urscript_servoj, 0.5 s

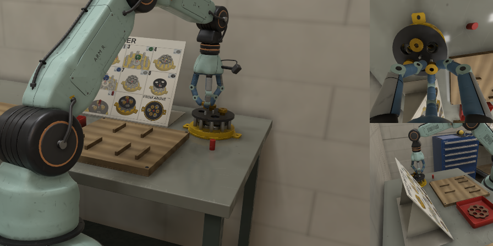R joints 37 29 68 7 73 -159, 465 -338 104, 0 0 -100, -51 86 0, 22, tips 0 -19 146, 17 9 146, -16 9 146. Torso joints 154. Base. Camera -703 -244 409, 95 -3 -31, -1 -100 6
servoj([0.6392, 0.5107, 1.1913, 0.1176, 1.2812, -2.7695])
rq_move(215)
set_thumb([0.000, -0.019, 0.146])
set_index([0.017, 0.009, 0.146])
set_middle([-0.016, 0.009, 0.146])
set_torso([0.154])
set_base([0.000, 0.000, 0.0000])

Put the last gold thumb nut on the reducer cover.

servoj([0.6387, 0.5123, 1.2044, 0.1187, 1.2649, -2.7678])
rq_move(242)
set_thumb([0.000, -0.008, 0.141])
set_index([0.002, 0.002, 0.138])
set_middle([0.000, 0.001, 0.138])
set_base([0.000, 0.000, 0.0001])
